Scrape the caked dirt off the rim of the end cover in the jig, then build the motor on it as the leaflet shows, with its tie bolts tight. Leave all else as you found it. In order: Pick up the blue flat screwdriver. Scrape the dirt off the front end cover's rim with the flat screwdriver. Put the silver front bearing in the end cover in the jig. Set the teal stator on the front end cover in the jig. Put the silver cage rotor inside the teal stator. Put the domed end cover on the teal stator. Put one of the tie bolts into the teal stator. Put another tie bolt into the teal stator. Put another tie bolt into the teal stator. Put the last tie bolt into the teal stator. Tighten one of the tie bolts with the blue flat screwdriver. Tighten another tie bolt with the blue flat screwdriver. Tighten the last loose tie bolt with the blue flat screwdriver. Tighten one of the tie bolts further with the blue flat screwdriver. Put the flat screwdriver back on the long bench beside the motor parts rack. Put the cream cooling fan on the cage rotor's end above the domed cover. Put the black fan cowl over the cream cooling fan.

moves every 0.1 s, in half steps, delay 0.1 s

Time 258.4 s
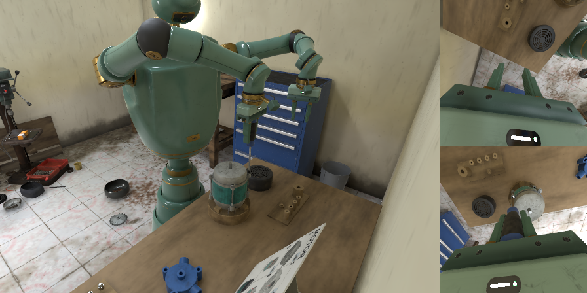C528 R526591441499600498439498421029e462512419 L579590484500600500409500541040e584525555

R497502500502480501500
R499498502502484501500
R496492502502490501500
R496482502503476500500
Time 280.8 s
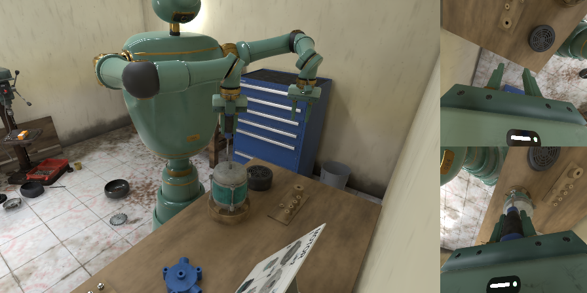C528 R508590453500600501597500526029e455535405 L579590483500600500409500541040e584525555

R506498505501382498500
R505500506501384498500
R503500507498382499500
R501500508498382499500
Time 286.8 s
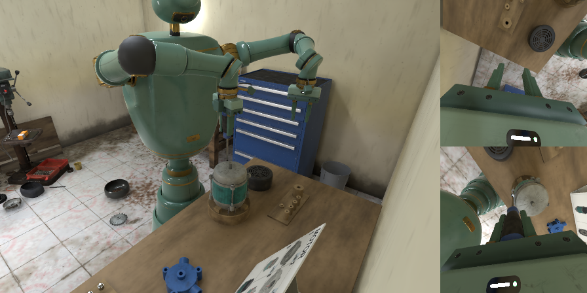C528 R507590454500600500572500430029e453523407 L579590483500600500409500541040e584525555

R506500495500388500500
R507500497500388500500
R507500500501390498500
R508500503501388498500
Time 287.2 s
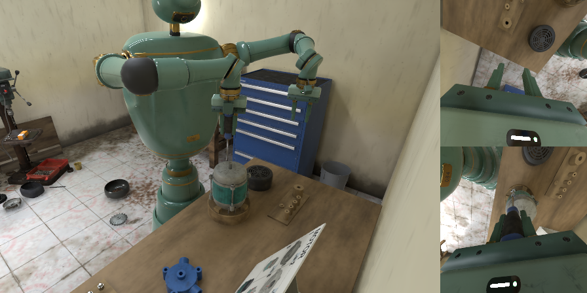C528 R508590453500600501600500509029e454534405 L579590483500600500409500541040e584525555

R506498505498390499500
R505498506498390499500e509550504
R505500506500388500500
R504500508500388500500
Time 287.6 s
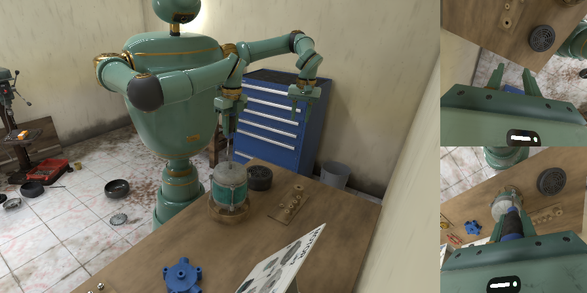C528 R510590453500600501558499581029e456544406 L579590484500600500409500541040e584525555

R501500508500390500500
R500500510500390500500e508548513
R497500510501388498500e508552516
R496500509501388498500e505536511
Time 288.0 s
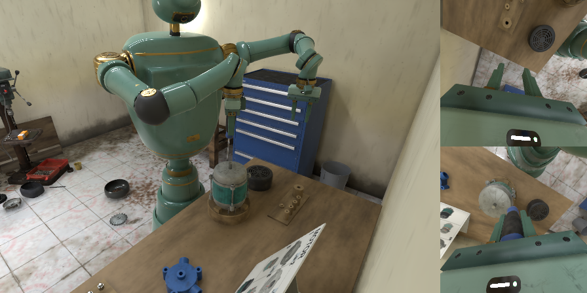C528 R510590455500600501477499597029e458554409 L579590484500600500409500541040e584525555

R495500506500396500500e504514505
R498498503500436500500e502498501
R498498503500478500500
hold
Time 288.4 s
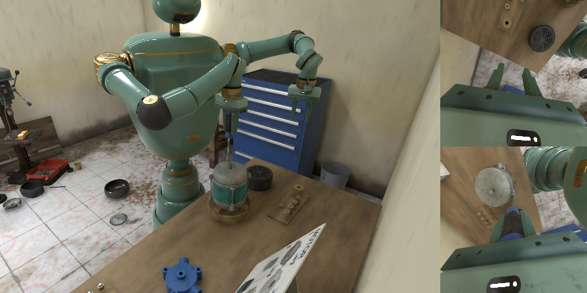C528 R510590456499600501433499574029e458556409 L579590484500600500409500541040e584525555

hold
R502500501
R500502503
R499504502
R500506500500508500500
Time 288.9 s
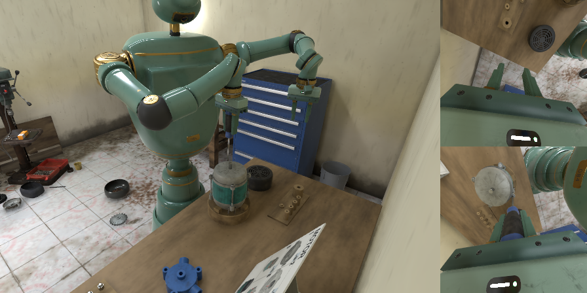C528 R510590456500600500433499574029e459556410 L579590484500600500409500541040e584525555

R501508498500546500500
R502508494500584500500e496478492
R500508493502602501500e493470490
R499508492500606503500e494466491
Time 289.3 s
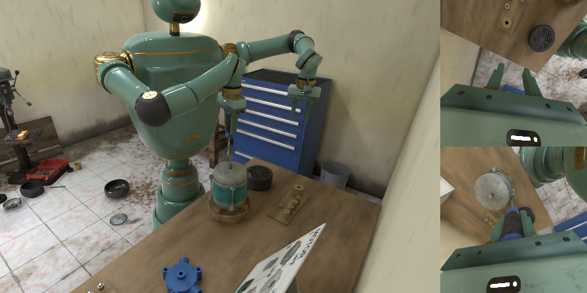C528 R510590455500600501470499596029e458551408 L579590484500600500409500541040e584525555

R499504492499606502500
R496504492499606502500
R495504494499606502500
R494504495499602502500
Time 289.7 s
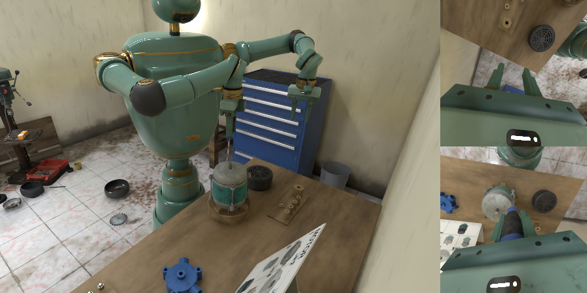C528 R510591454501600501548499588029e456541406 L579590484500600500409500541040e584525555

R494504495500578503500
R494504498500552503500
R500498503500478500500
hold
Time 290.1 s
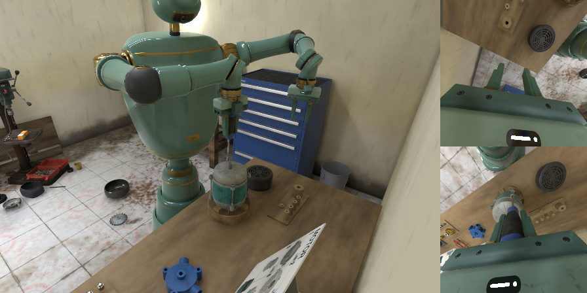C528 R509591453502600500583498555029e455536405 L579590484500600500409500541040e584525555

hold
R500500500
hold
R498502499500516500500
R496506495500548500500
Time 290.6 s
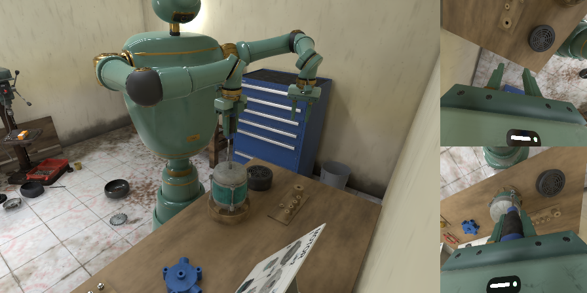C528 R510591454501600501574499568029e455537406 L579590484500600500409500541040e584525555

R495506494499570502500
R495506494499578502500
R495506494499564502500
R495506496497532500500
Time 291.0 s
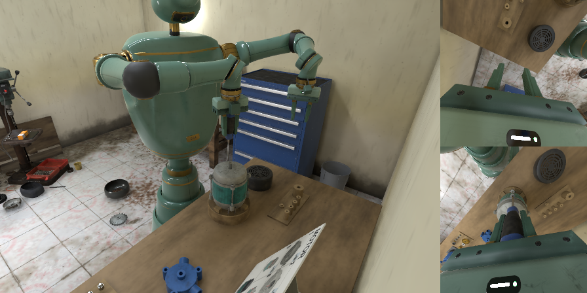C528 R509591453501600501595498531029e454532405 L579590484500600500409500541040e584525555

R497506498497510500500
hold
R500506497
R500506497499510502500e505504504
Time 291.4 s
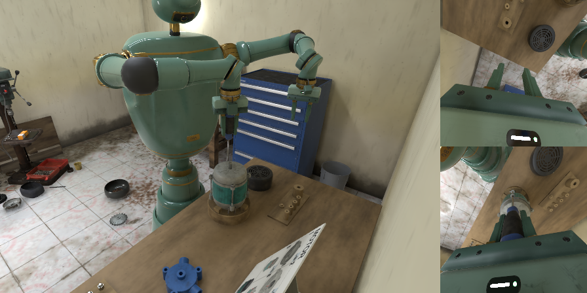C528 R509591453501600501598499518029e454531405 L579590484500600500409500541040e584525555

R497506498497520500500
R497506498497528500500
R495506496499530502500
R497506498499526502500
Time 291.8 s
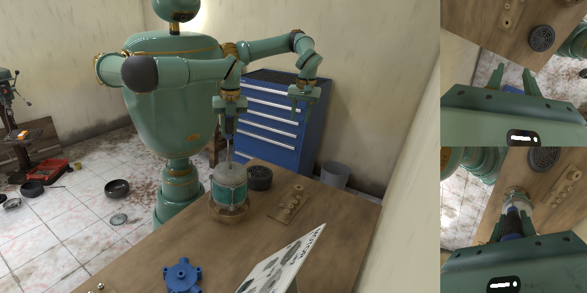C528 R509591453501600500600499503029e454529406 L579590484500600500409500541040e584525555

hold
hold
R497506498497516500500
R497506498497528500500
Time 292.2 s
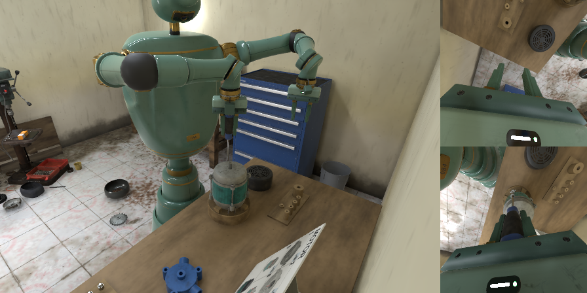C528 R508591453501600500600499497029e454529406 L579590484500600500409500541040e584525555

R497506498499530502500
R497506498499530502500
hold
R497506498497510500500
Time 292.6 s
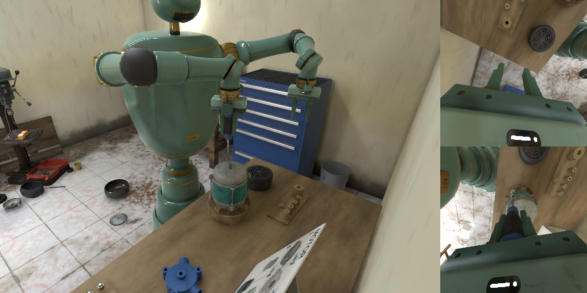C528 R508591453501600500598499478029e454526406 L579590484500600500409500541040e584525555

hold
hold
R497506498499516502500
R496506499499528502500
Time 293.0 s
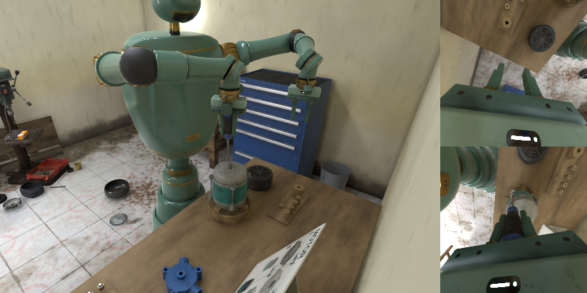C528 R508591453501600500597499474029e453525406 L579590484500600500409500541040e584525555

R496506499499532502500
R496508499499530502500
R496508499499520502500
hold
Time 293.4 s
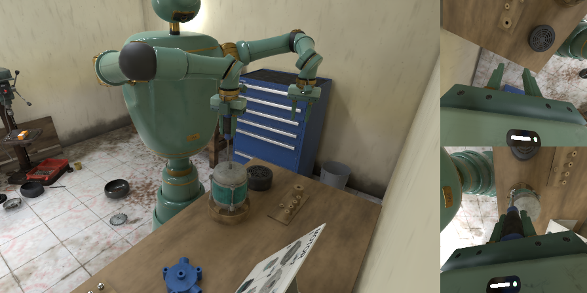C528 R508591453501600500591499459029e453523407 L579590484500600500409500541040e584525555

R498508499499508502500
hold
hold
R497504498499492502500
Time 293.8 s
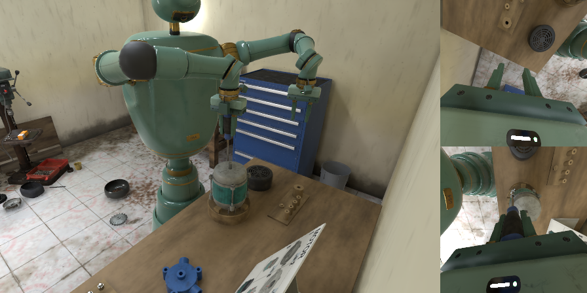C528 R508591453501600500591499458029e453523407 L579590484500600500409500541040e584525555

R498502496499480502500
R498498496499482502500
R497490498499490502500
R500470497499478502500
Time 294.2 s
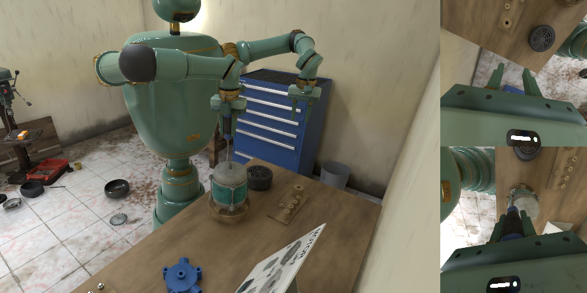C528 R508591453501600500594499467029e453524406 L579590483500600500409500541040e584525555

R504452495499458502500
R509442484497436500500
R511438471498416499500
R512450452498408499500e487528483
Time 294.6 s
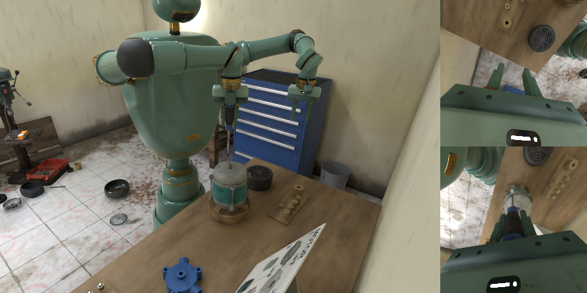C528 R509578449501600499599499515029e451522406 L579590484500600500409500541040e584525555

R513468438496406499500e487542481
R512484429497406498500e481546479
R512496429497406498500e484556481
R511506434498404496500
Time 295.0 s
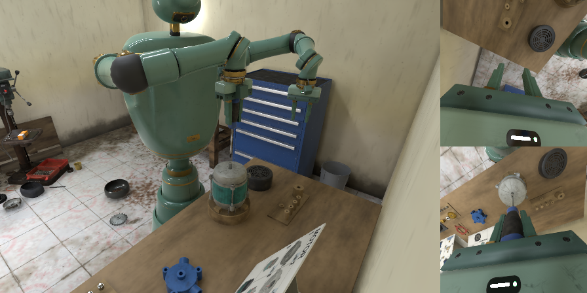C528 R512573434503600499564499577029e448532402 L579590483500600499409500541040e584525555

R505516445498406496500
R502524457498406496500
R500530470498408496500
R499536477498408496500
